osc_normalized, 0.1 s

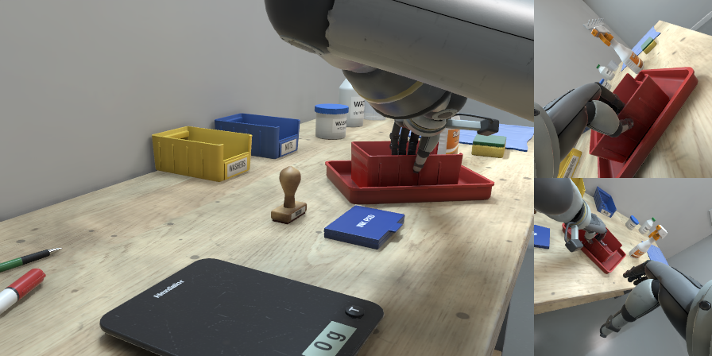R 535 24 171, 0 0 -100, 100 0 0, 81, tips 13 -10 103, 18 89 104, 3 89 105, -11 90 102, -24 88 86. L 720 156 60, 34 -4 -94, -85 41 -33, 4, tips 14 -31 104, 17 -48 105, 4 -45 104, -10 -42 102, -23 -45 92. Camera -37 602 277, 93 -24 -28, -25 -97 1

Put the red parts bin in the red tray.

[0.000, 0.000, 0.000, 0.000, 0.000, 0.000, -1.00, 0.000, 0.000, 0.000, 0.000, 0.000, 0.000, 0.000, 0.000, 0.000, 0.000, 0.000, 0.000, 0.000, 0.000, 0.000, 0.000, 0.001, 0.125, 0.000, 0.000, 0.000, 0.40, -0.001, 0.028, 0.000, 0.000, -0.019, 0.002, 0.000, -0.025, 0.003, 0.000, -0.035, 0.000, 0.000, -0.040, 0.000]
